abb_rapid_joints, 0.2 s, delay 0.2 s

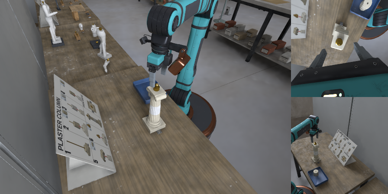R joints -13 -16 104 0 93 -89, 471 97 308, -1 0 -100, -98 -22 0, 87. Camera 913 439 717, -54 -50 -68, -69 72 2
MoveAbsJ [-13.2,-16.4,103.9,0.1,92.8,-89.5], vmax, fine, tool0;
g_MoveTo 87.3;

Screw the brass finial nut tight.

MoveAbsJ [-19.1,-15.6,100.7,0.1,95.1,-83.6], vmax, fine, tool0;
g_MoveTo 106.3;
